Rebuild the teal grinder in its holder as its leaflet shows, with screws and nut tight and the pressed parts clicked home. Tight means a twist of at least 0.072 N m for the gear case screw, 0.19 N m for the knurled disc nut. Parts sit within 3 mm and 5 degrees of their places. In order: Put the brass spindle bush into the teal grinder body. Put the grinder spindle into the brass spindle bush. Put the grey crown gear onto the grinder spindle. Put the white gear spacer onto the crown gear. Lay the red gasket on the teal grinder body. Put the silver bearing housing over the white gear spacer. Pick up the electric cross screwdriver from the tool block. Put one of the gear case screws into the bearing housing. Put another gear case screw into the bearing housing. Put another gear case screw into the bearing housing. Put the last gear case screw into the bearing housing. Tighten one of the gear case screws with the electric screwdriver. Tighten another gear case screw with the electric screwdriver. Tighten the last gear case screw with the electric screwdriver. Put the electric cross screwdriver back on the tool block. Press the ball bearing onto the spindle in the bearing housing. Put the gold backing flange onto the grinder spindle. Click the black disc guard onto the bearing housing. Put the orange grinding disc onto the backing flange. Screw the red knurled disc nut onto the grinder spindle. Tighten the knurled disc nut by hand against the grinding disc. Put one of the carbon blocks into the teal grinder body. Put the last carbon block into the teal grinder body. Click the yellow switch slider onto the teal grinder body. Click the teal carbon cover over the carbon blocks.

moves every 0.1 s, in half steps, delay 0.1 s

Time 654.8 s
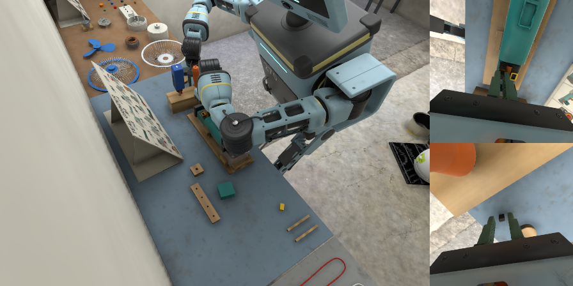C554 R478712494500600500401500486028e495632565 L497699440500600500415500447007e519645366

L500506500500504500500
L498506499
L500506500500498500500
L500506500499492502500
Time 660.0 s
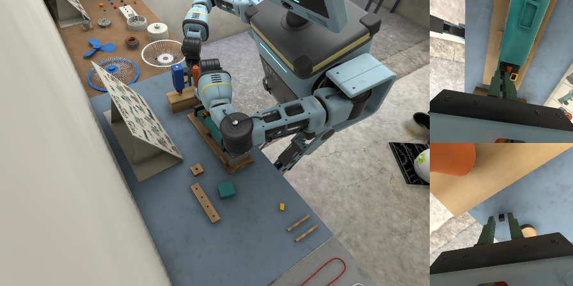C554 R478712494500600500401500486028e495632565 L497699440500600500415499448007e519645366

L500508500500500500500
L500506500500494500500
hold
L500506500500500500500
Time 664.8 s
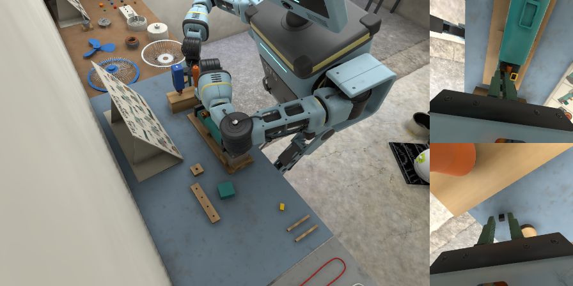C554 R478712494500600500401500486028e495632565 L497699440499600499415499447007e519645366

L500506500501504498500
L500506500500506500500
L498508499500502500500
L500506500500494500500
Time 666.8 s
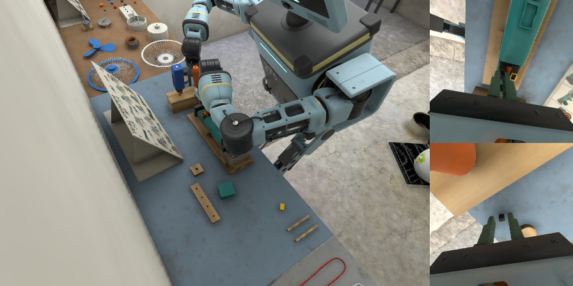C554 R478712494500600500401500486028e495632565 L497699440499600500416500446007e519645366

L497508501500506500500
L496506500500500500500
hold
hold
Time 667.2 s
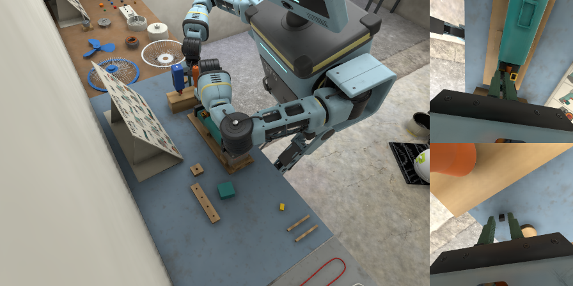C554 R478712494500600500401500486028e495632565 L497699440500600500415500448007e519645366

R499500502500500500496 L497508501
L497510501
R497500501500500500496 L497512501
L497514501
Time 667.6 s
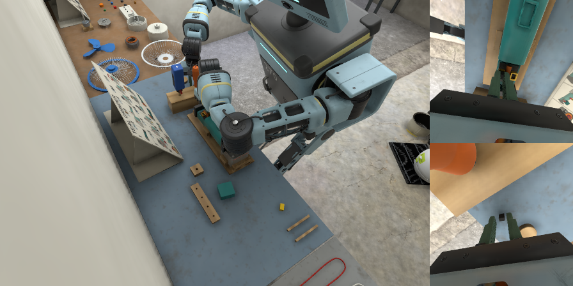C554 R478712494500600500401500486019e495632565 L497699440500600500415500448007e519645366

R498500499500500500496
hold
R499500502500500500496 L498510499
L498506499
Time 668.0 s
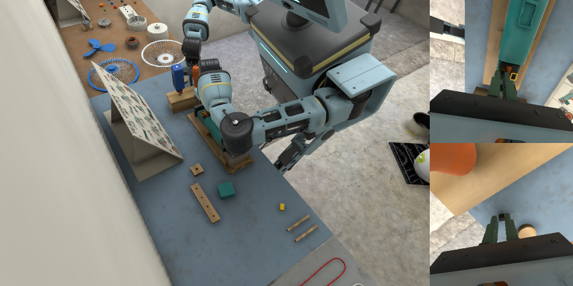C554 R478712494500600500401500486015e495632565 L497699440500600499415500448007e519645366

R497502501500500500497 L498504499
L497502501500498500513
R500500500500500500497
hold
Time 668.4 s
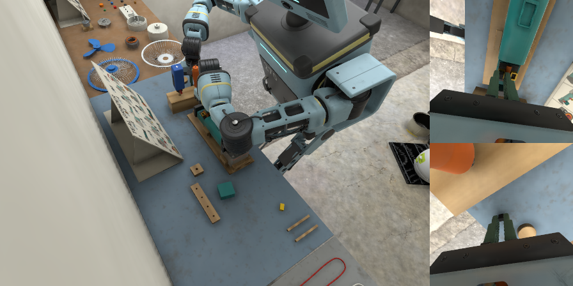C554 R477712494500600500401500486011e495632565 L497699440500600499415500447018e519645366

hold
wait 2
R500498500 L500494500
R498492499 L501488498
R499480497 L502478497
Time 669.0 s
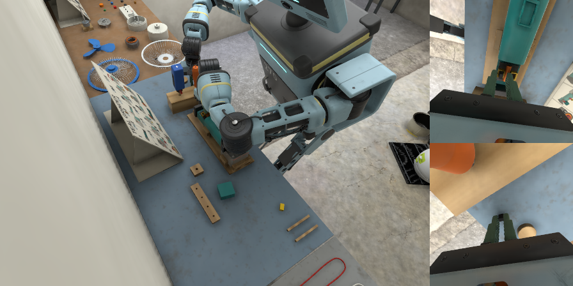C554 R477712494500600500401500486011e495632565 L497699440500600500415500447020e519644366

R501468498 L504470493500500500505
R501450498 L507458483
R501436498 L509448471
R501420498 L518446455500504500500
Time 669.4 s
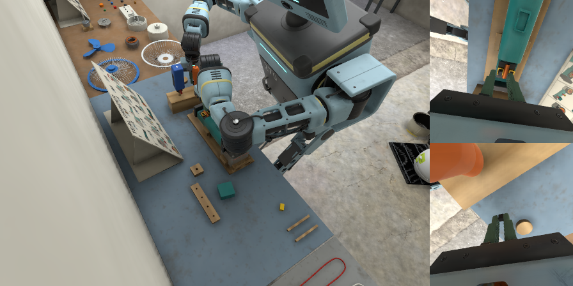C554 R477705494500600500401500486011e496630566 L497692438500600500415500447025e519641364

R500410500 L526454441500506500500
R500402500 L532464431500508500500
R498400499 L533474425500510500500
R498400495501504498500 L535484414498514499500
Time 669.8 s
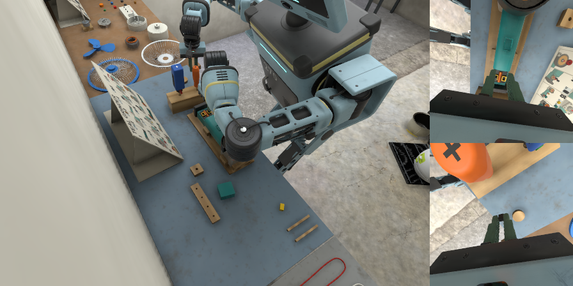C554 R478685494500600500401500486011e498626568 L502682426499600500413499451025e522636352

R500404491501508498500 L536492408499518497505
R500410484501512498500e478472483 L537498406501518498500
R501420473501520498500 L538500407500518500500
R505436462500528500500 L538502407498518499500
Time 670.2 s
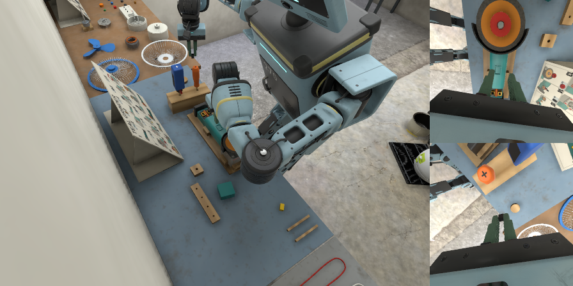C554 R478665492500600500400500491011e496622566 L510680407499600500408500461030e533635334

R508456454501532498500 L538506407499518497500
R510472446501536498500e452474450 L537508406500520500500
R514488439500538500500 L537512409500522500503
R516496435500538500500 L539518410498522499500
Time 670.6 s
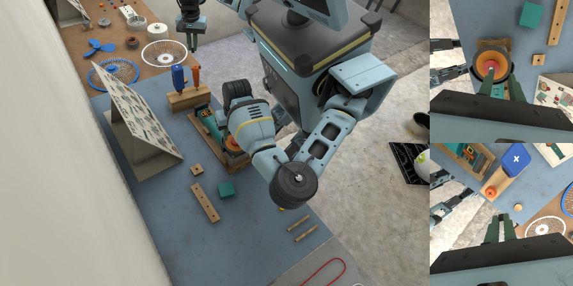C554 R479654483501600500401501514011e487616557 L518681387499600500403499475030e551635317

R517498434500538500500 L536522412498522499497
R516502435500538500500 L536528415500524500500
R515502437500538500500 L541530415500526500500
R516502435500538500500 L542532416498524499500
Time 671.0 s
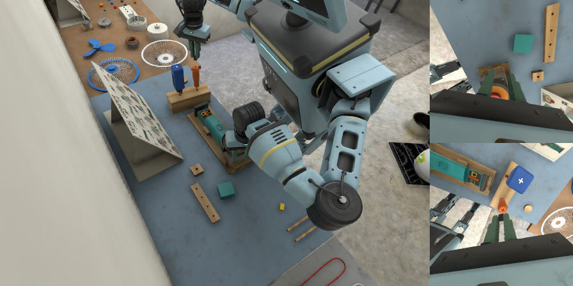C554 R483653469501600500409500541011e477612544 L526685368499600500400499492029e573636306

R516506435500538500500e473480434 L544534422498524499500e601488483
R516516435500536500500 L546540430500522500500
R517526434500536500500 L552544435500520500500
R516542435500534500500 L563546446500518500500
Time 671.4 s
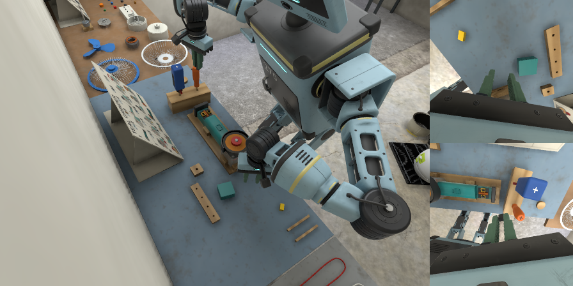C554 R486655455500600501424500565011e471609529 L536693351499600500400499510029e596634302

R511556440500532500500 L568546453500516500500
R513574448498526499500 L565542461500512500500
R513584457497520501500e487534449 L559538469500508500500
R512590470499514502500 L555532480498506499500
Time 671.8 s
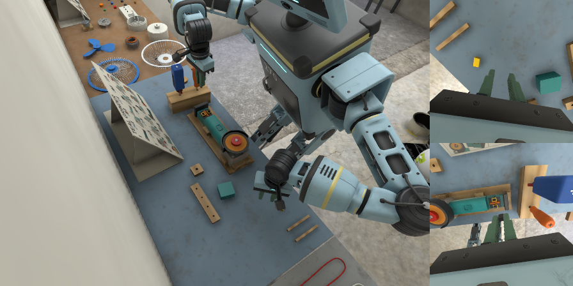C554 R489665443501600501440500580011e466612515 L548702341500600500402499520029e616631304

R511586481500508500500 L550524489
R506578490 L541516496
R503570495 L532512500
R501552498e499524497 L522508501
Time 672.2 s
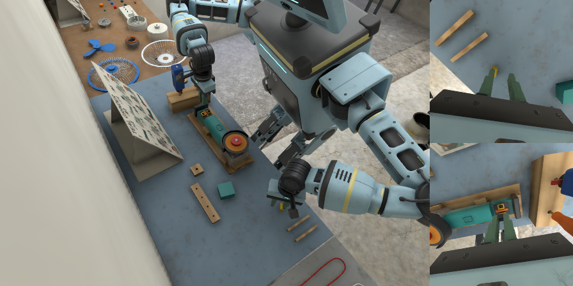C554 R491685436501600501447500585011e464622508 L560708337500600500403500524029e626628306

R500536500 L513504501
R499522502 L506502501
R500514500
R498504499 L500500500
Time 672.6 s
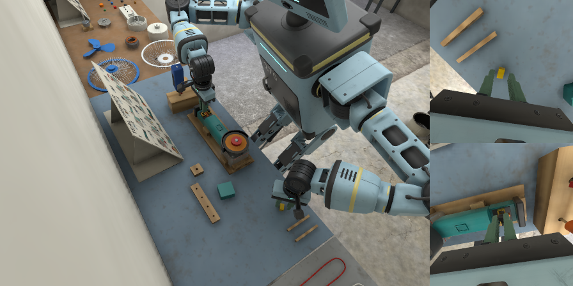C554 R491694436501600501447500585011e464626507 L564710337500600500403500524029e629626307

hold
hold
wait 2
R499502502499500502500
R499504502
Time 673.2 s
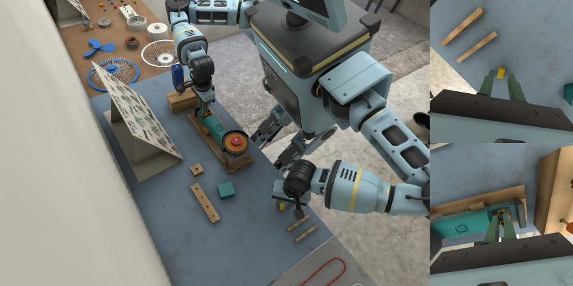C554 R491695436501600501447500585011e464627507 L564710337500600500403500524029e629626307

R500506500
R500506500
R500506500
R500506500
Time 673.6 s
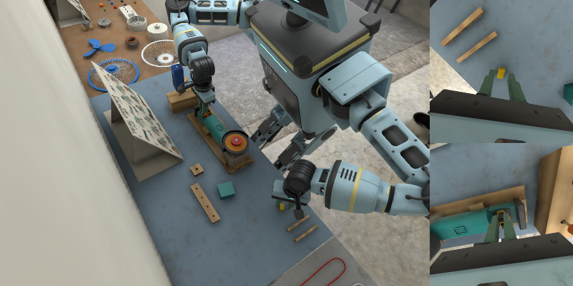C554 R491696436500600500447500585011e465627507 L564710337500600500403500524029e629626307

R500506500
R500506500
R500504500
R498504499
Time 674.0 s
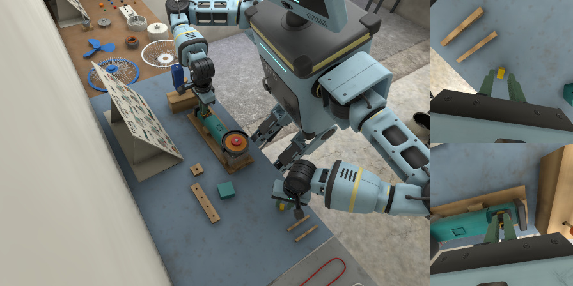C554 R491697436500600500447500585011e465628507 L564710337500600500403500524029e629626307

R498506499
R498506499
R500506500
R500506500
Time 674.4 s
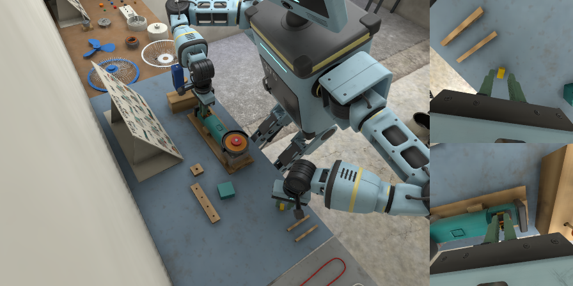C554 R491698436500600500447500585011e465629507 L564710337500600500403500524029e629626307

R499506502
R500500500
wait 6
R499502502
R499506502
R499510502
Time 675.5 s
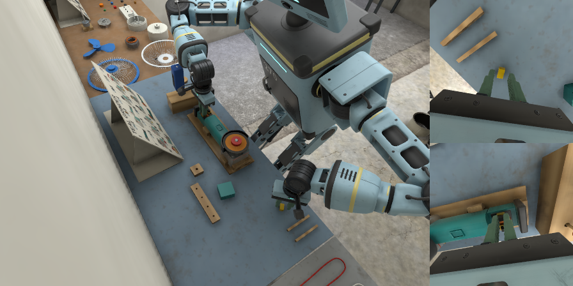C554 R491699436500600500447500585011e465629507 L564710337500600500403500524029e629626307

hold
hold
hold
R499508502
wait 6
L500502500
R499506502 L500506500500500500503
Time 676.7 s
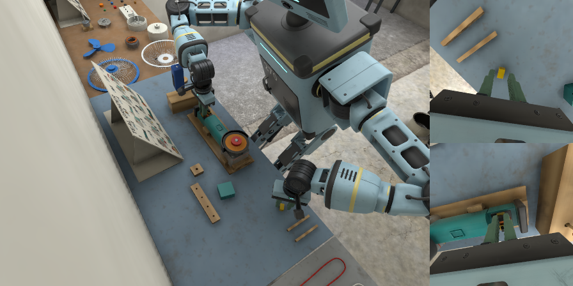C554 R491699436500600500447500585011e465629507 L564710337500600500403500524029e629626307

R499504502 L500510500
R499504502500500500509 L500512500500500500496
L500514500
R500500500 L500514500500500500496
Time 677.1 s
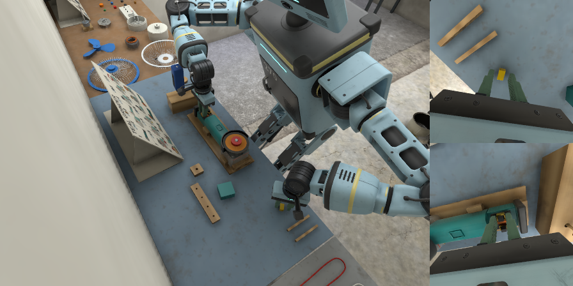C554 R491699437500600500447500585020e465629508 L564712337500600500403500524028e628627307

L502512501500500500496
L502508501
hold
hold
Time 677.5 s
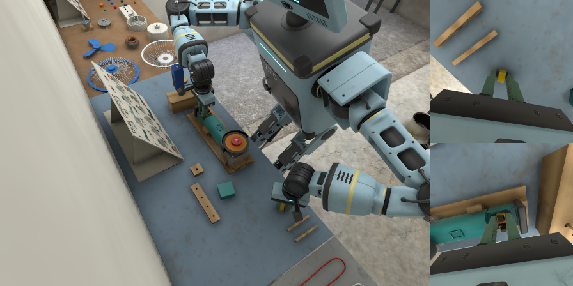C554 R491699437500600500447500585020e465629508 L564714337500600500403500524024e627628307

hold
L500500500500500500494
hold
L500500500500500500494
hold
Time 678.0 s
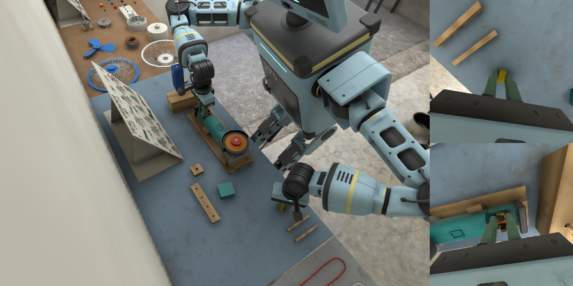C554 R491699437500600500447500585020e465629508 L564714337500600500403500524018e627628307

L500500500500500500496
hold
L500500500500500500496
L500500500500500500504
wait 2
R500496500 L498496499
R500490500 L498492499
R500476500 L491486500
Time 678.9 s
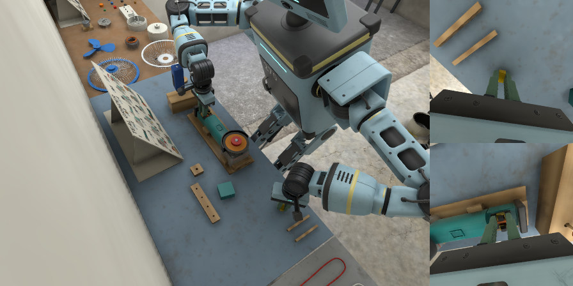C554 R491698437500600500447500585020e465629508 L564713337500600500403500524013e627628307

R498464499 L481480501
R499448502 L467472502500498500500
R500434504 L454466504500496500500
R500420509 L443460512500492500500
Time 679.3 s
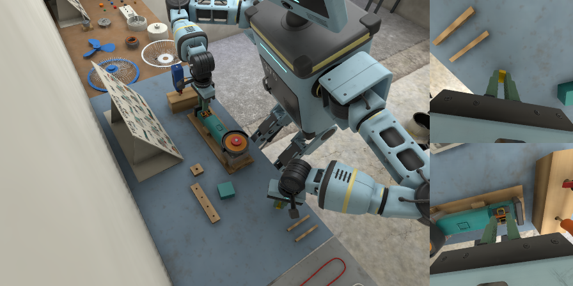C554 R491689437500600500447500585020e465625508 L559708337500600500403500523013e625628306

R499414513e506448517 L434458520500490500500
R500410521500496500500 L431454530500488500500
R498412529500494500500 L432450540500486500500
R497418542500492500500 L438452550500484500500
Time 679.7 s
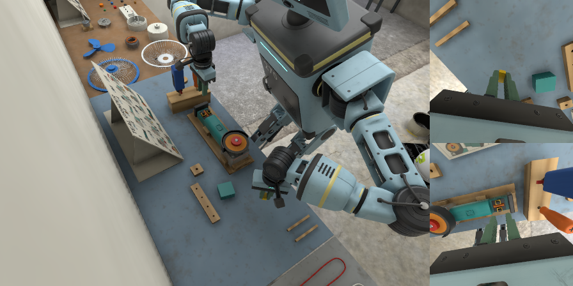C554 R491670440500600500446500584020e466615513 L545699342500600500401500515013e612632303

R494420552500490500500 L443452557500482500500
R494436563500486500500 L449456566500480500500
R497454571502484501500 L454460570500478500500e397504509
R496470580503482499500 L456464574500476500500
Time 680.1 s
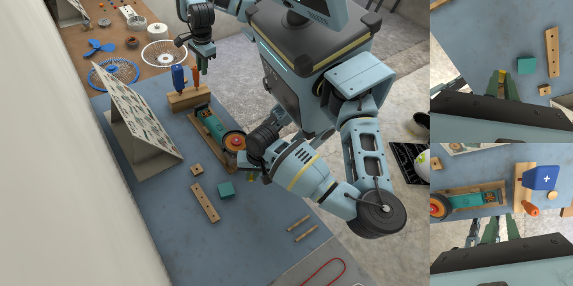C554 R490655452499600499438500579020e470608525 L533689355500600500400500501013e592636303

R497482588501480498500 L460466576500474500500
R496490594500478500500 L460468579500474500500
R495498598502476501500e562518601 L463472582500474500500
R495500598503476499500 L462478584500474500500
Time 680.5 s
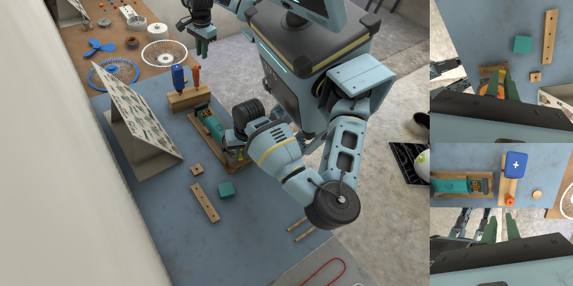C554 R489651472499600499427500568020e478611544 L524682372500600499402500482013e569636307

R494498593500478500500 L462484584502474501500
R493500578500482500500 L465494586502472501500
R495498562502484501500 L467498587500472500500
R498500540503490499500 L470508586500476500500e422502566
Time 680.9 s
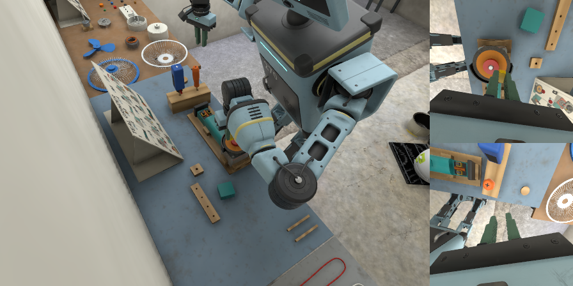C554 R488651490500600499417500556020e493616563 L516679391500600499407500462013e548636319

R498500524501494498500 L470516582500478500500
R498500512 L473526572502482501500
L475534564501488503500
L483544550
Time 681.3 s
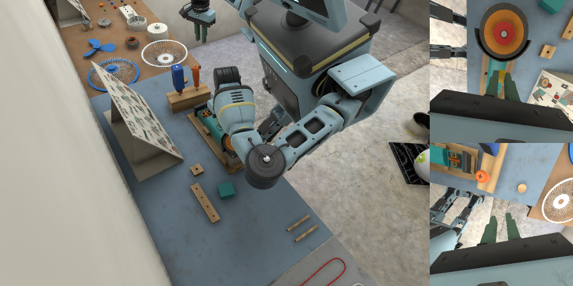C554 R487651495500600500415500553020e499618568 L510683408501600499414500449013e533638333

L488546537500498500500
L493540521
L496530511
L498520503
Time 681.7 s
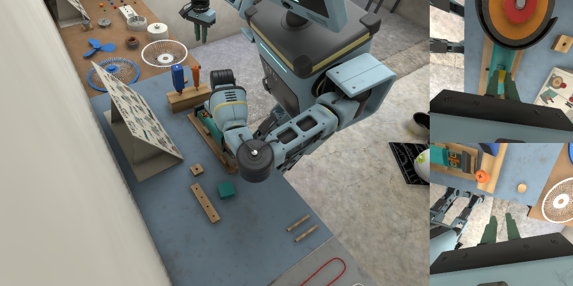C554 R487651495500600500415500553020e499618568 L508692415500600499415500447013e529643341

L499512502
hold
L500502500
hold
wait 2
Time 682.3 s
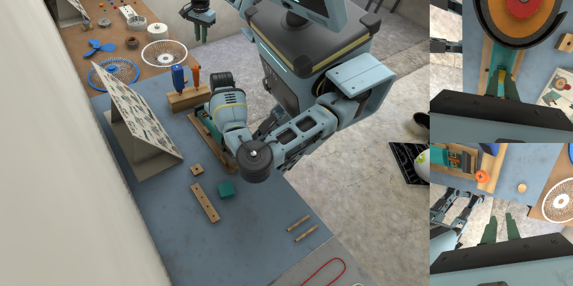C554 R487651495500600500415500553020e499618568 L508694415500600499415500447013e529645342

hold
L503500499
L504502500
L504504500
L503506499
L500506500
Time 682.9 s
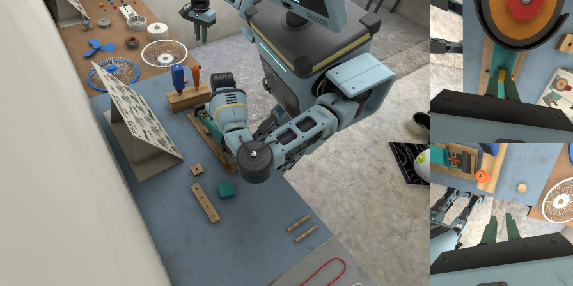C554 R487651495500600500415500553020e499618568 L508695415500600499415500447013e529645342

L500504500
L500504500
L501506498
L501506498
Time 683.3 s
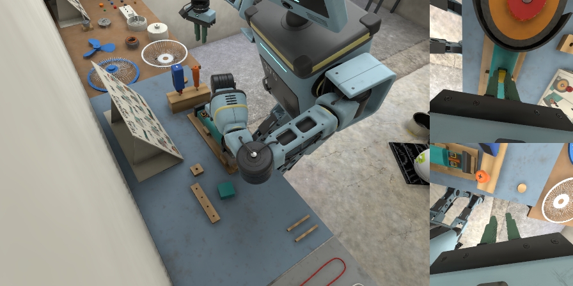C554 R487651495500600500415500553020e499618568 L508696415500600499415500447013e530646341

L501506498
L501506498
L500500500
hold
hold
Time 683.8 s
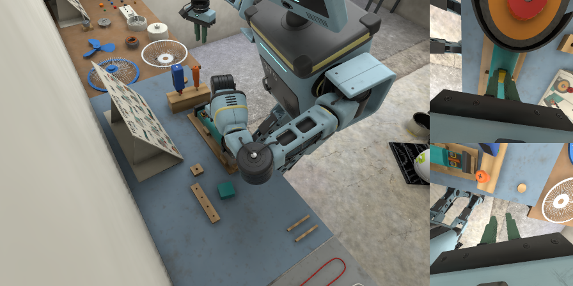C554 R487651495500600500415500553020e499618568 L508697415500600499415500447013e530647341

hold
hold
hold
L501498498
hold
hold
L501496498
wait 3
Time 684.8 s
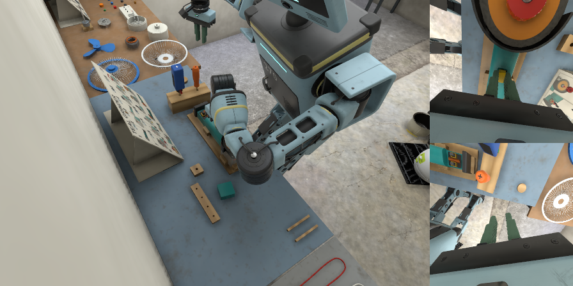C554 R487651495500600500415500553020e499618568 L508696415500600499415500448013e530646341

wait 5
L500498500
L500494500
L500492500
hold
hold
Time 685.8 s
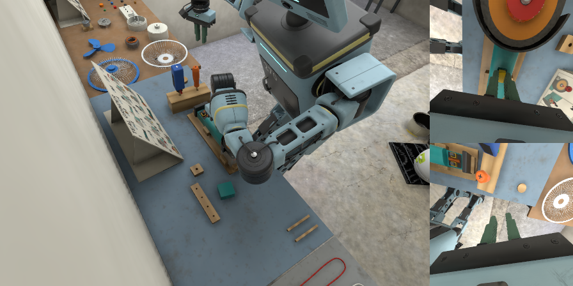C554 R487651495500600500415500553020e499618568 L508695415500600499415500447013e530646341

L500498500
hold
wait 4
L499502502
hold
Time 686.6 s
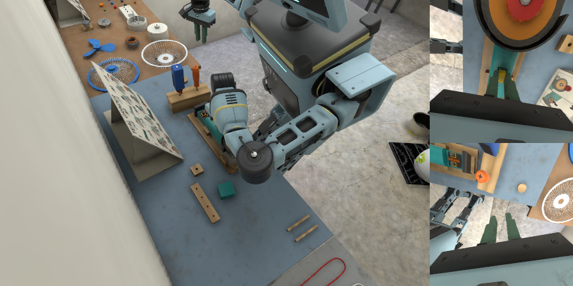C554 R487651495500600500415500553020e499618568 L508695415500600499415500447013e530645341

L500504500
L498506499
L500506500
L500504500
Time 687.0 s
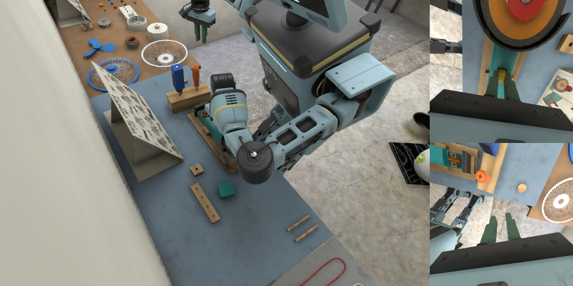C554 R487651495500600500415500553020e499618568 L508696415500600499415500447013e530646341

L500504500
L500504500
L500504500
L500506500
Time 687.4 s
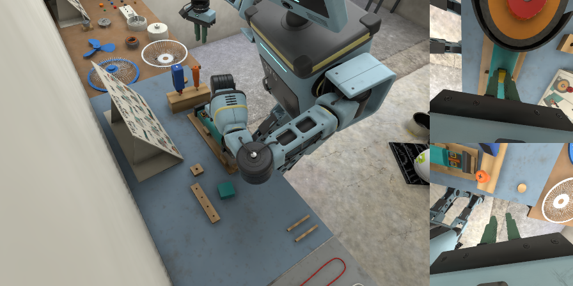C554 R487651495500600500415500553020e499618568 L508696415500600499415500447013e530646341

L500506500
hold
L500506500
L500500500
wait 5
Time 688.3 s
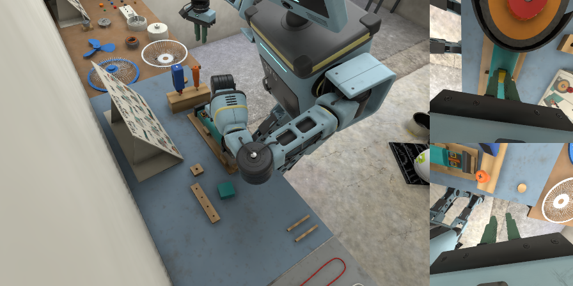C554 R487651495500600500415500553020e499618568 L508697415500600499415500447013e530647341

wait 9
L500498500
hold
L500500500
hold
hold
hold
hold
hold
L500500500500500500514
L500500500500500500511
hold
hold
hold
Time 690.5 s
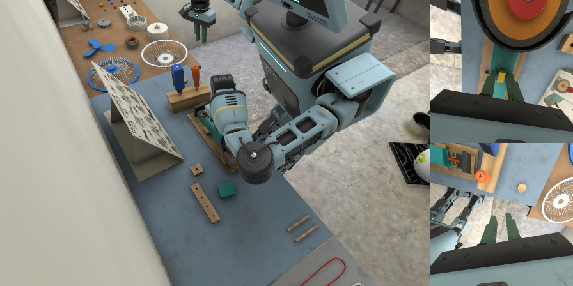C554 R487651495500600500415500553020e499618568 L508697415500600499415500447024e530647341

hold
L500498500
L500492500500500500504
L498480499500504500500
L499470497500508500504
L499460493500516500500
